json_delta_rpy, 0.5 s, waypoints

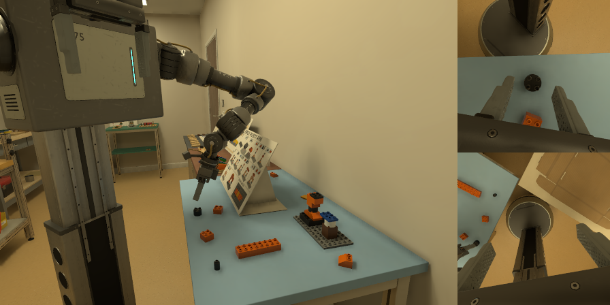R 363 -133 487, 0 0 -100, 0 -100 0, 110. L 173 264 85, -31 -20 -93, -52 85 0, 52. Camera 739 -378 439, -53 81 -23, 84 54 -3

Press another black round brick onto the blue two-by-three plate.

{"right": {"position": {"x": 0.5, "y": 0.1, "z": -0.2}}, "left": {"position": {"x": -8.7, "y": 1.5, "z": -0.2}, "rotation": {"roll": 0.0, "pitch": 0.5, "yaw": -1.5}}}
